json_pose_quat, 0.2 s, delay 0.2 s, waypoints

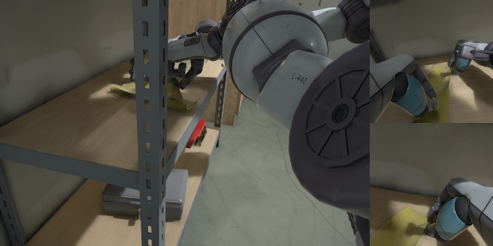R 718 -263 475, 39 38 -84, 92 -17 35, 3, tips 21 41 153, 24 74 155, 9 55 93. L 562 -173 511, 23 -34 -91, -96 -22 -16, 0, tips 21 -47 152, 26 -65 154, 9 -56 78. Camera 359 517 757, 22 -86 -45, -96 -27 4
{"right": {"position": [0.718, -0.263, 0.475], "rotation": [0.013, -0.709, -0.645, -0.283], "gripper": 0.003, "thumb": [0.021, 0.041, 0.153], "index": [0.024, 0.074, 0.155], "middle": [0.009, 0.055, 0.093]}, "left": {"position": [0.562, -0.173, 0.511], "rotation": [0.059, 0.753, -0.623, 0.202], "gripper": 0.000, "thumb": [0.021, -0.047, 0.152], "index": [0.026, -0.065, 0.154], "middle": [0.009, -0.056, 0.078]}}

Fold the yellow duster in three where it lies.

{"right": {"position": [0.716, -0.262, 0.473], "rotation": [0.014, -0.710, -0.646, -0.279], "gripper": 0.000, "thumb": [0.022, 0.047, 0.153], "index": [0.025, 0.066, 0.155], "middle": [0.008, 0.055, 0.093]}, "left": {"rotation": [0.054, 0.754, -0.624, 0.199], "thumb": [0.023, -0.060, 0.148], "index": [0.027, -0.053, 0.149], "middle": [0.009, -0.056, 0.079]}}
